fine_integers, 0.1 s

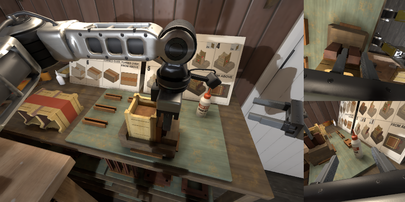R 474 -223 145, 41 89 -20, 91 -42 0, 75. L 357 33 148, 0 0 -100, -100 -1 0, 31. Base. Head 14 42. Camera 121 20 431, 72 18 -67, 24 -97 0
47418,-22319,14499,-16982,-10924,-13832,7502,35739,3278,14818,22268,-22107,50,3080,0,0,0,2440,7320

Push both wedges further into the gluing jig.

47415,-22312,14486,-16981,-10923,-13832,7502,35795,3283,16023,22259,-22141,49,3080,-12,1,3,2435,7317
